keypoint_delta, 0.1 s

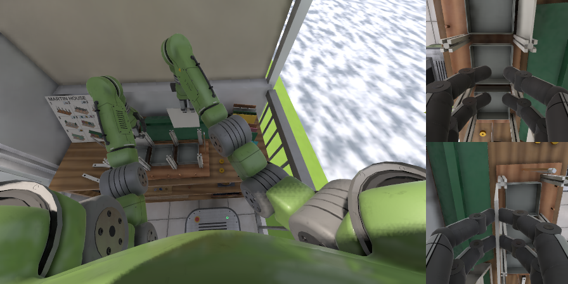R -109 491 466, 1 100 2, 4 2 -100, 0, tips 18 -7 146, 18 7 146, -18 7 146, -18 -6 146. L -349 566 380, 0 100 0, -3 0 100, 13, tips 19 14 147, 18 -14 147, -18 -15 147, -18 15 146. Base. Camera 829, 0 86 50, 100 0 0

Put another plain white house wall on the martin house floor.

R490511491499500499499500499t500522487i500467478m500467478r500533478 L501500500499500505499500496i500499500m500500500r500500499 B500500500
